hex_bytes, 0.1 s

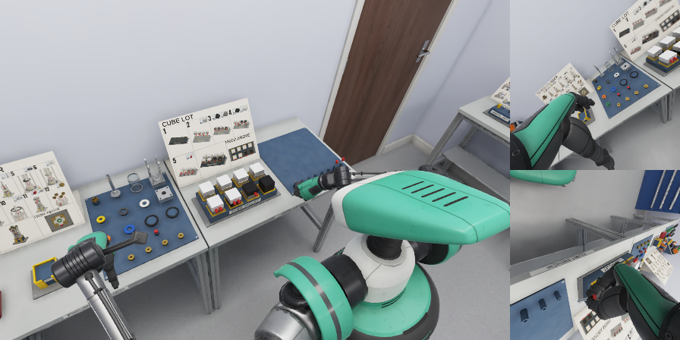R 242 900 776, -24 54 81, -66 52 -54, 2, tips 16 36 124, 23 50 125, 6 55 126, -10 42 57, -22 42 51. L -310 684 324, 0 100 -1, 51 -1 -86, 96, tips 15 12 123, 21 -106 124, 4 -106 125, -13 -107 122, -28 -104 102. Base. Camera 1017, 4 72 69, 100 -6 0

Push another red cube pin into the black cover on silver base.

7B08BD7E383A75578CFFF800800800800800800800800800800800800800800800800800800800800800000800800800800800800800800800800800800800800800800800800
